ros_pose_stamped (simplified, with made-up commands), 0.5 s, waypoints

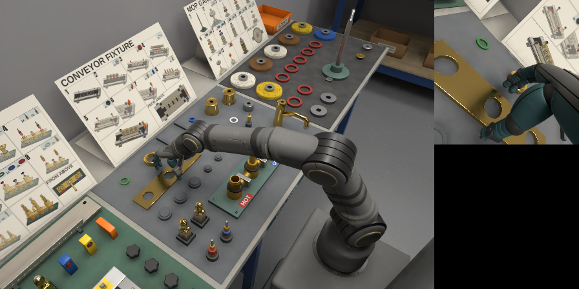R 565 129 31, 0 3 -100, 100 2 0, 65, tips 12 0 105, 20 78 105, 5 78 105. Base. Camera 85 541 779, 41 -56 -72, -81 -59 -1
pose: {position: {x: 0.5645, y: 0.1292, z: 0.0308}, orientation: {x: -0.700, y: -0.714, z: -0.012, w: 0.009}}
gripper: {position: 0.0650}
thumb: {thumb_x: 0.0124, thumb_y: 0.0001, thumb_z: 0.1048}
index: {index_x: 0.0200, index_y: 0.0777, index_z: 0.1053}
middle: {middle_x: 0.0052, middle_y: 0.0778, middle_z: 0.1055}
base: {forward: 0.0000, left: 0.0000, turn_left: 0.000}

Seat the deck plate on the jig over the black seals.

pose: {position: {x: 0.5646, y: 0.1286, z: 0.0044}, orientation: {x: -0.700, y: -0.714, z: -0.012, w: 0.009}}
gripper: {position: 0.0628}
thumb: {thumb_x: 0.0124, thumb_y: 0.0010, thumb_z: 0.1048}
index: {index_x: 0.0200, index_y: 0.0747, index_z: 0.1053}
middle: {middle_x: 0.0053, middle_y: 0.0742, middle_z: 0.1049}
